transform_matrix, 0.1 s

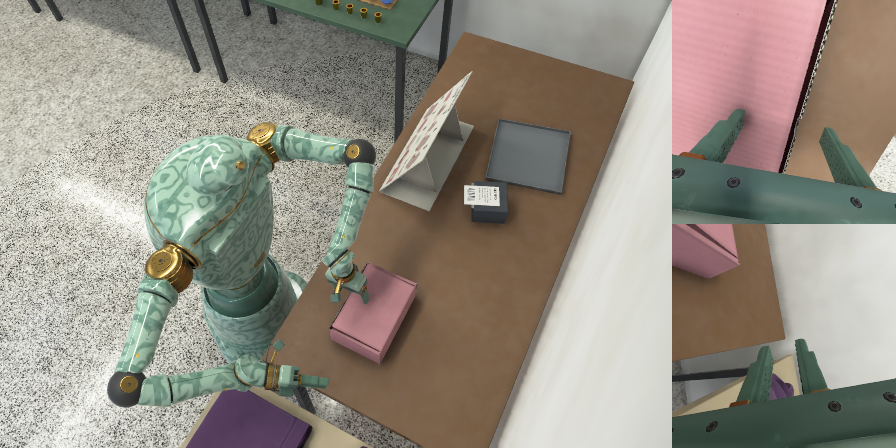R 561 -270 175, 87 41 -28, 29 4 96, 26. L 486 22 98, 14 0 -99, -99 0 -14, 84. Base. Camera 910 -583 1715, -31 42 -85, 87 49 -7
right matrix: -0.405 0.291 0.867 0.561 0.910 0.036 0.413 -0.270 0.089 0.956 -0.280 0.175; gripper: 0.026
left matrix: 0.004 -0.989 0.145 0.486 -1.000 -0.004 0.001 0.022 0.000 -0.145 -0.989 0.098; gripper: 0.084
base: 0.000 0.000 0.000

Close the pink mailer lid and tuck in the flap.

left matrix: 0.004 -0.998 0.057 0.485 -1.000 -0.005 -0.005 0.022 0.005 -0.057 -0.998 0.087
